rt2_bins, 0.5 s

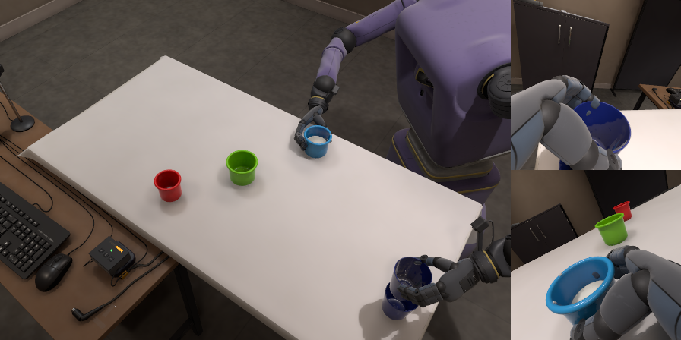R 610 152 37, -16 89 -43, 98 18 -1, 65, tips 16 1 106, 26 82 106, 7 82 106. L 554 675 166, 60 -52 -60, -66 -75 0, 65, tips 17 -1 105, 26 -82 107, 7 -82 107. Camera 935 1015 967, -10 -64 -76, -99 16 0

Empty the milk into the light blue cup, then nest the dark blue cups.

0 128 128 128 128 128 128 99 128 128 128 128 128 128 128 128 128 128 130 126 127 128 130 100 128 128 128 128 128 128 128 128 128
